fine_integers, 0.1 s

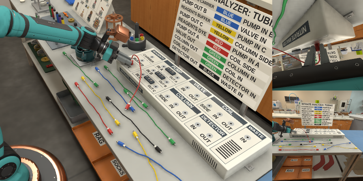R 723 -38 78, 62 -61 -49, 70 71 0, 14. Camera 105 -849 769, 48 59 -65, 78 -63 0
72256,-3756,7790,8052,19527,-4686,1360

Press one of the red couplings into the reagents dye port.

72158,-3813,7959,8079,19542,-4723,477
